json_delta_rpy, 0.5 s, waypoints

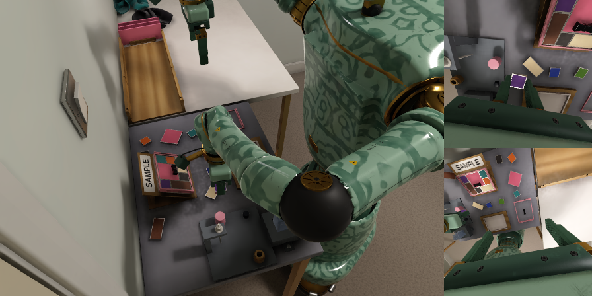R 433 -196 320, 0 0 -100, 0 -100 0, 110. L 462 77 88, 0 1 -100, -15 -99 -1, 28. Base. Camera 547 514 746, -14 -64 -76, -96 27 -5

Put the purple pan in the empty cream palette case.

{"right": {"position": {"x": 0.1, "y": 0.1, "z": -0.6}}, "left": {"position": {"x": -84.7, "y": -64.8, "z": -23.1}, "rotation": {"roll": -0.1, "pitch": 0.4, "yaw": 7.6}, "grip": 0.17}, "base": {"forward": 0.3, "left": -0.2, "turn_left": 0.0}}
